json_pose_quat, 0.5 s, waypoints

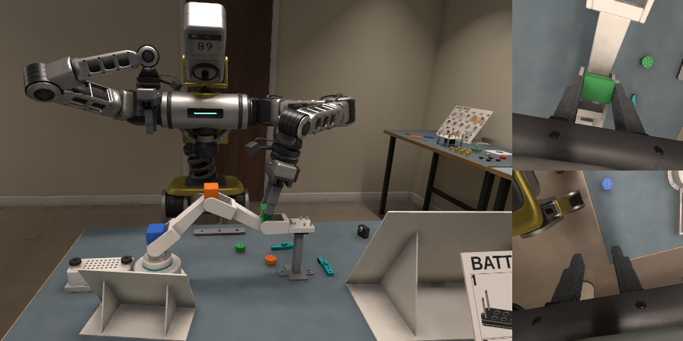R 208 -161 327, 0 0 -100, 100 -6 0, 35. L 505 150 193, 0 -25 -97, -100 0 0, 35. Base. Camera 1268 3 513, -95 14 -28, 14 99 4
{"right": {"position": [0.208, -0.161, 0.327], "rotation": [0.002, 0.729, 0.685, 0.000], "gripper": 0.035}, "left": {"position": [0.505, 0.150, 0.193], "rotation": [0.089, 0.701, -0.701, 0.091], "gripper": 0.035}, "base": [0.000, 0.000, 0.000]}

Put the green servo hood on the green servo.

{"left": {"position": [0.503, 0.150, 0.181], "rotation": [0.090, 0.701, -0.701, 0.090], "gripper": 0.025}}
